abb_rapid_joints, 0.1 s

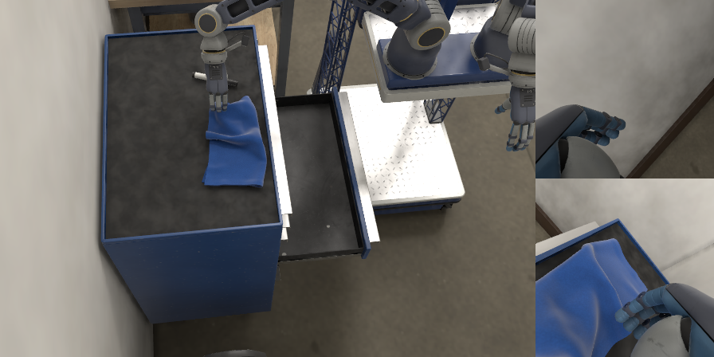R joints 84 46 -6 74 46 65 -108, 339 -707 476, 0 0 -100, 100 -4 0, 43, tips 13 11 104, 18 66 106, 4 67 105, -10 67 102. L joints -33 3 0 108 -29 41 50, 617 -74 663, 0 0 -100, -100 0 0, 81, tips 13 10 103, 18 -89 104, 3 -89 105, -11 -90 102. Torso joints 605. Camera 1254 -732 1745, -46 8 -88, 12 99 3
T_ROB_R: MoveAbsJ [83.5,46.5,-5.7,74.1,46.2,64.8,-107.8], vmax, fine, tool0;
T_ROB_R: g_MoveTo 42.7;
T_ROB_R: Set_thumb [12.7,11.5,104.4];
T_ROB_R: Set_index [17.7,66.5,105.8];
T_ROB_R: Set_middle [3.7,67.1,104.7];
T_ROB_R: Set_ring [-10.5,67.4,102.2];
T_ROB_L: MoveAbsJ [-32.7,2.7,-0.5,108.1,-29.5,40.6,49.9], vmax, fine, tool0;
T_ROB_L: g_MoveTo 80.6;
T_ROB_L: Set_thumb [12.6,10.3,103.3];
T_ROB_L: Set_index [17.8,-89.0,104.3];
T_ROB_L: Set_middle [3.4,-89.5,105.3];
T_ROB_L: Set_ring [-10.6,-90.1,102.1];
Set_torso [604.8];

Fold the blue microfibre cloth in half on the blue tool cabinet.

T_ROB_R: MoveAbsJ [79.1,47.7,-5.3,71.7,46.4,62.4,-102.6], vmax, fine, tool0;
T_ROB_R: g_MoveTo 42.6;
T_ROB_R: Set_thumb [12.6,10.9,104.6];
T_ROB_R: Set_index [17.7,66.6,105.8];
T_ROB_R: Set_ring [-10.4,67.4,102.2];
